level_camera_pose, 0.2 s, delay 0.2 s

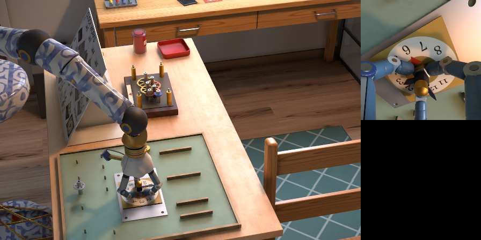R -134 1169 1240, 1 100 0, 74 0 67, 23, tips 0 -20 132, 15 9 133, -18 10 133. Base. Camera 1183, -1 59 80, 100 2 0
R466792560501600500574500567023t500500500i500500500m500500500 B500500500

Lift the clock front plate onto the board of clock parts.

R466792560501600500574500567044t500491500i511507500m492504500
